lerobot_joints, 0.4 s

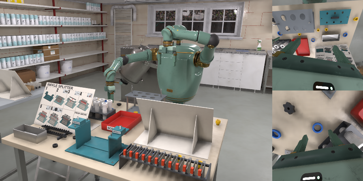R joints 89 29 -101 59 -114 91 -152, 591 -256 94, -1 0 -100, 42 91 0, 70. L joints 132 34 -100 98 162 -119 104, 423 147 408, 0 0 -100, 0 100 0, 110. Torso joints 386. Base. Camera 1751 1053 663, -72 -64 -27, -67 74 1
{"right_j1.pos": 88.9, "right_j2.pos": 29.3, "right_j3.pos": -100.5, "right_j4.pos": 58.8, "right_j5.pos": -114.2, "right_j6.pos": 90.8, "right_j7.pos": -152.2, "right_grip.pos": 64, "left_j1.pos": 132.0, "left_j2.pos": 33.6, "left_j3.pos": -100.4, "left_j4.pos": 98.1, "left_j5.pos": 162.1, "left_j6.pos": -119.0, "left_j7.pos": 103.8, "left_grip.pos": 100, "t1.pos": 386.3, "forward.pos": 0.0, "left.pos": 0.0, "turn_left.pos": 0.0}

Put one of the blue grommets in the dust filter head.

{"right_j1.pos": 87.1, "right_j2.pos": 28.5, "right_j3.pos": -100.3, "right_j4.pos": 57.2, "right_j5.pos": -114.3, "right_j6.pos": 88.6, "right_j7.pos": -151.9, "right_grip.pos": 64, "left_j1.pos": 132.0, "left_j2.pos": 33.6, "left_j3.pos": -100.4, "left_j4.pos": 98.1, "left_j5.pos": 162.1, "left_j6.pos": -119.0, "left_j7.pos": 103.8, "left_grip.pos": 100, "t1.pos": 386.4, "forward.pos": 0.0, "left.pos": 0.0, "turn_left.pos": 0.0}
